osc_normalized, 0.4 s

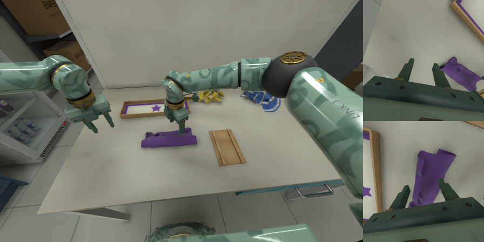R 526 -20 875, -1 0 -100, -88 -47 1, 72. L 491 263 942, -1 1 -100, 40 -92 -1, 48. Base. Head -6 49. Camera 169 -7 1310, 66 -6 -75, -10 -100 0

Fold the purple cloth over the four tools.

[-0.085, 0.110, 0.017, -0.001, -0.013, -0.367, -0.37, -0.047, 0.087, 0.049, -0.009, -0.012, 0.038, 0.09, 0.000, 0.000, 0.000, 0.000, 0.000]
